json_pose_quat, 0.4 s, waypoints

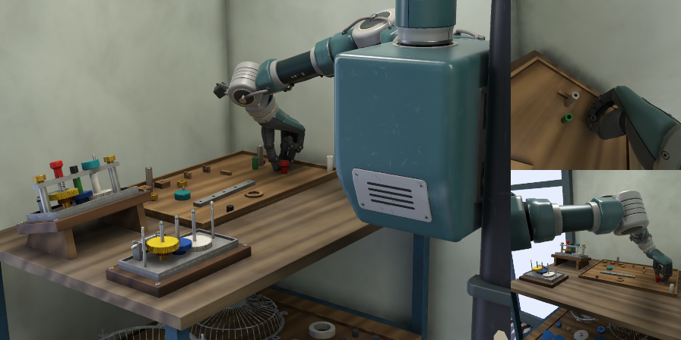R 646 -452 24, 0 -2 -100, -8 -100 2, 6, tips 16 36 125, 24 58 125, 7 55 126, -10 41 61, -22 40 55. Camera -471 956 518, 62 -74 -27, -77 -64 -3
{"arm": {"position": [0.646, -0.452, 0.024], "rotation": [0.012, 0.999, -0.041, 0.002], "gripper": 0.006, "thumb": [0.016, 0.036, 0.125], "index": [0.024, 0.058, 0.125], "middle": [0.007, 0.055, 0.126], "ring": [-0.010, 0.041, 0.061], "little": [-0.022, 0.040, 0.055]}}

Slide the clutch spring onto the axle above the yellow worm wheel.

{"arm": {"position": [0.644, -0.447, 0.066], "gripper": 0.000, "thumb": [0.015, 0.040, 0.123], "index": [0.024, 0.056, 0.125], "middle": [0.007, 0.052, 0.125], "little": [-0.021, 0.040, 0.055]}}
